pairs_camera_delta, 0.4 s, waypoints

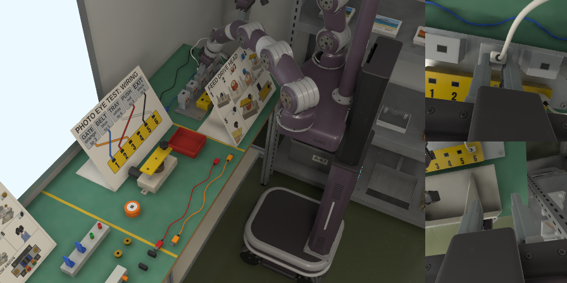R 134 -528 2055, -7 65 76, 46 -65 60, 40. L -48 -323 2141, -34 51 79, 46 -64 61, 18. Base. Camera 1456, 1 -68 -73

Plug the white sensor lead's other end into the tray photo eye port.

R: position x=+0 y=+0 z=+0 | L: position x=+7 y=+6 z=+2 rotation rx=-1.0 ry=+1.7 rz=-1.6 grip=-17 | base forward=+0 left=+0 turn_left=+0.0
